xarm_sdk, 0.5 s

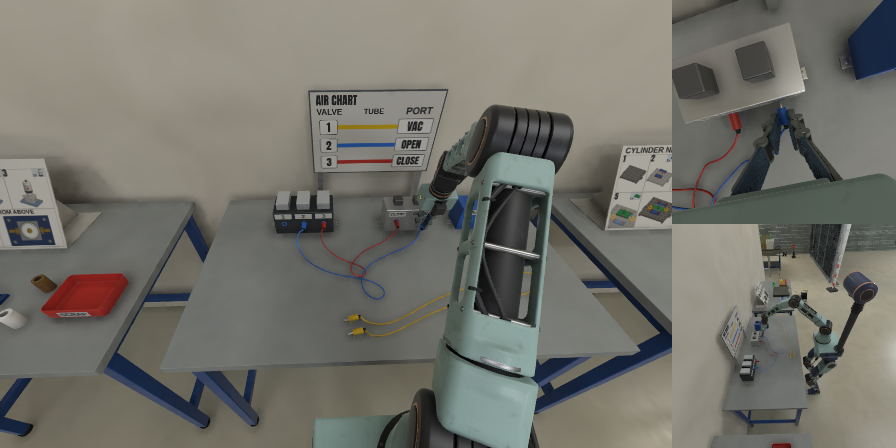R 657 -189 65, 25 0 -97, 0 -100 0, 14. Base. Head -2 43. Camera 3 132 686, 73 -3 -68, -3 -100 0
arm.set_servo_cartesian([657.4, -189.0, 65.0, 179.9, -14.8, -0.1])
arm.set_gripper_position(85)
base.move(0.0, 0.0, 0.0)
head.move(-2.0, 43.0)

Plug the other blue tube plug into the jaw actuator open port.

arm.set_servo_cartesian([671.5, -189.5, 64.7, 179.8, -15.0, -0.1])
arm.set_gripper_position(0)
head.move(-1.9, 43.1)
